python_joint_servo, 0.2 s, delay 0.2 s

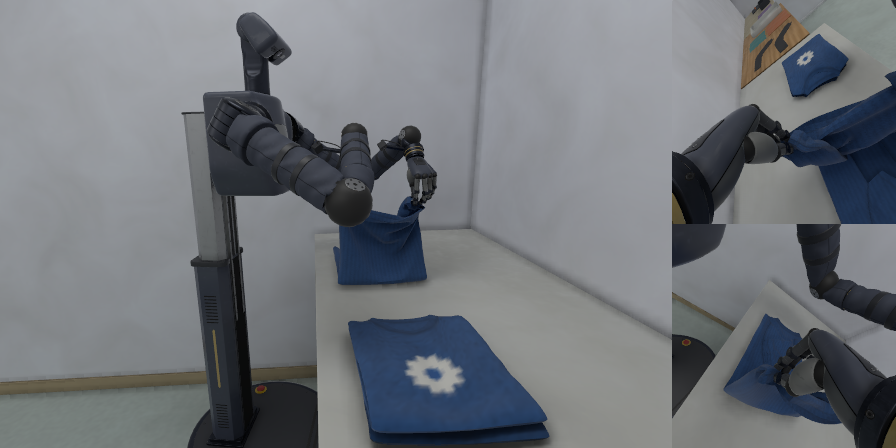R joints 58 25 -65 130 73 -78 0, 306 38 262, 1 0 -100, -10 100 0, 0, tips 15 35 124, 22 50 126, 5 51 127, -12 47 122, -27 49 109. L joints 48 27 -35 103 70 -89 -21, 513 80 262, 0 0 -100, -30 95 0, 0, tips 16 -43 125, 22 -56 127, 1 -51 126, -13 -47 122, -28 -49 109. Torso joints 802. Base. Camera 391 -1026 447, -11 97 -23, 99 11 -2
right.servo_j([1.018, 0.438, -1.133, 2.276, 1.278, -1.368, -0.008])
right.gripper.move(0.000)
right.move_thumb(0.015, 0.035, 0.124)
right.move_index(0.022, 0.050, 0.126)
right.move_middle(0.005, 0.051, 0.127)
right.move_ring(-0.012, 0.047, 0.122)
right.move_little(-0.027, 0.049, 0.109)
left.servo_j([0.835, 0.476, -0.616, 1.804, 1.224, -1.560, -0.372])
left.gripper.move(0.000)
left.move_thumb(0.016, -0.043, 0.125)
left.move_index(0.022, -0.056, 0.127)
left.move_middle(0.001, -0.051, 0.126)
left.move_ring(-0.013, -0.047, 0.122)
left.move_little(-0.028, -0.049, 0.109)
torso.move(0.802)
base.move(0.000, 0.000, 0.000)

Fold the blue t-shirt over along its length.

right.servo_j([0.998, 0.511, -1.108, 2.331, 1.264, -1.364, 0.034])
right.move_thumb(0.020, 0.073, 0.105)
right.move_index(0.019, 0.028, 0.114)
right.move_middle(0.005, 0.037, 0.119)
right.move_ring(-0.012, 0.048, 0.122)
left.servo_j([0.880, 0.393, -0.667, 1.738, 1.214, -1.560, -0.401])
left.move_thumb(0.020, -0.082, 0.103)
left.move_index(0.019, -0.030, 0.115)
left.move_middle(0.005, -0.040, 0.119)
left.move_ring(-0.013, -0.048, 0.122)
left.move_little(-0.028, -0.050, 0.109)
base.move(0.000, 0.000, 0.069)
